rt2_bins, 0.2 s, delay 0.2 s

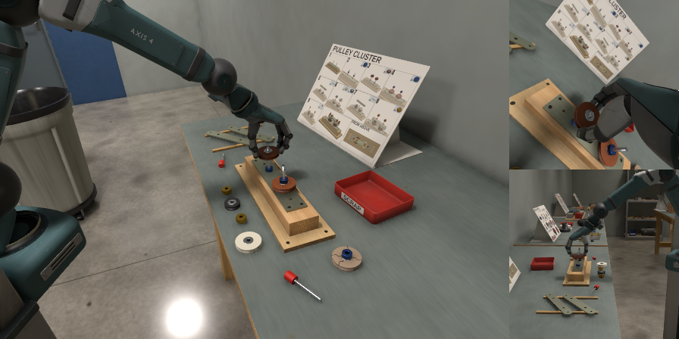R 409 -460 116, 0 0 -100, 59 -81 0, 49, tips 16 12 125, 21 78 126, 5 76 125. Base. Camera -323 -593 505, 84 20 -51, 19 -98 -7

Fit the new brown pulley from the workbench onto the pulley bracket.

0 128 129 124 128 128 128 162 128 128 128 128 128 128 128 128 128 128 128 128
